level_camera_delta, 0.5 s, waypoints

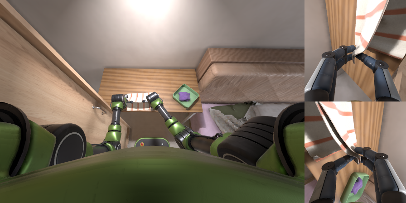R 4 893 435, 0 71 71, 1 -71 71, 0, tips 0 -6 141, 12 7 144, -12 6 144. L -240 897 430, 1 71 71, 0 71 -71, 0, tips 0 5 141, 12 -8 144, -12 -7 144. Base. Head 0 66. Camera 1789, 0 91 41, 100 0 0

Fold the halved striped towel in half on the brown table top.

R497520490497512500500t500515492i500489494m500487494 L502509496t500485492i500513494m500513494 B500500500 E500500
